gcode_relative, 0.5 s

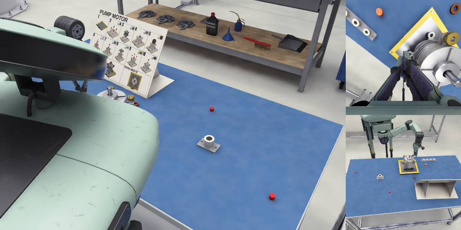R 612 256 157, 0 0 -100, 46 -89 0, 0. Base. Camera -195 -334 796, 76 24 -61, 30 -95 0

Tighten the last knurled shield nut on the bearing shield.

G91 G1 X-3.4 Y3.5 Z22.4 A0.0 B0.0 C-2.8 S0.1
